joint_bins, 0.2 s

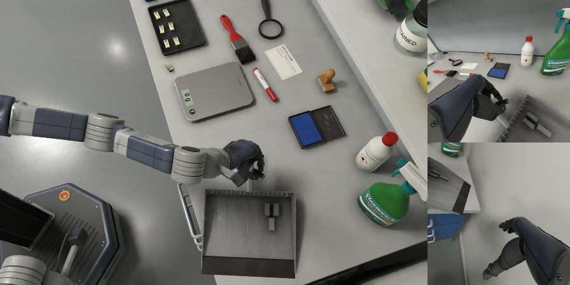R joints -13 68 -22 74 4 -107 30, 592 6 173, 0 0 -100, 100 0 0, 96, tips 15 -12 123, 21 106 124, 4 106 125, -13 107 122, -28 104 102. L joints 24 70 -32 49 -5 -82 89, 726 424 122, 47 0 -88, -11 -99 -6, 1, tips 15 -35 124, 16 -59 125, 6 -45 63, -10 -43 56, -22 -42 51. Torso joints 520. Camera 781 114 979, -21 35 -91, 89 45 -2

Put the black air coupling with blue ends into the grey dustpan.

128 128 128 128 128 128 128 255 128 128 128 128 128 128 128 128 128 128 128 128 128 128 128 111 129 125 123 124 122 131 0 128 129 129 128 128 128 128 128 128 128 128 128 128 128 128 128
